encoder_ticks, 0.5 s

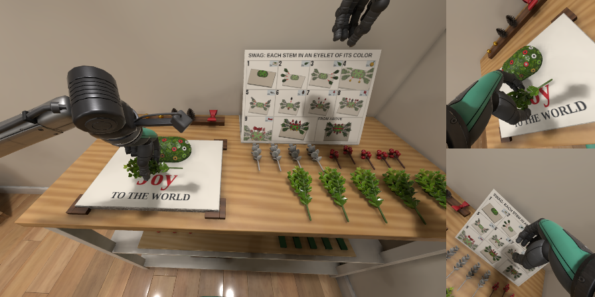R joints 108 45 -44 90 68 -101 24, 600 -240 1121, 9 2 -100, 98 16 9, 22, tips 15 29 125, 21 65 125, 4 66 125, -12 66 122, -28 68 109. L joints 89 59 -63 133 63 -108 69, 447 198 872, -21 15 -97, -97 -17 18, 44, tips 15 -18 124, 24 -76 125, 6 -79 125, -10 -43 56, -22 -41 51. Torso joints 131. Base. Head 2 28. Camera 214 3 1167, 72 3 -69, 3 -100 -1
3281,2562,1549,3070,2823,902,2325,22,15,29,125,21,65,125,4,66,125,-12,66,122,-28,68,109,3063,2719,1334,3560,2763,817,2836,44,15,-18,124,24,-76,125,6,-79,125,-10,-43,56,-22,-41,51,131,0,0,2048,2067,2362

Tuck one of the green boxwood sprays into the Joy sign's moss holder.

3280,2563,1549,3070,2823,902,2325,22,15,28,125,21,65,126,4,66,125,-12,65,122,-28,68,109,3135,2782,1258,3494,2813,766,2971,30,16,-35,121,23,-68,124,6,-71,124,-10,-43,56,-22,-41,50,132,0,0,2048,2067,2362
